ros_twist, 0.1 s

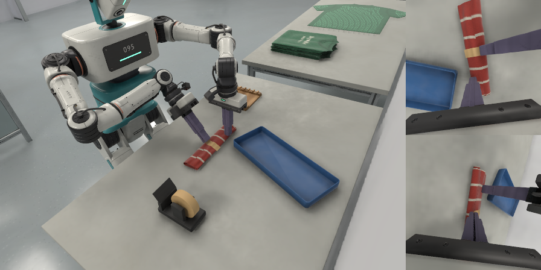R 524 0 34, 67 7 -74, 74 8 67, 1. L 560 87 28, 0 0 -100, -99 -11 0, 0. Base. Camera 1065 -519 659, -57 53 -63, 73 68 -8

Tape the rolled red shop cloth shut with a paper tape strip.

right_twist: {linear: {x: 0.004, y: 0.005, z: 0.019}, angular: {x: 0.00, y: 0.00, z: 0.00}}
right_gripper: {position: 0.000}
left_twist: {linear: {x: 0.000, y: 0.000, z: 0.000}, angular: {x: 0.00, y: 0.00, z: 0.00}}
left_gripper: {position: 0.000}
cmd_vel: {linear: {x: 0.000, y: 0.000}, angular: {z: 0.00}}
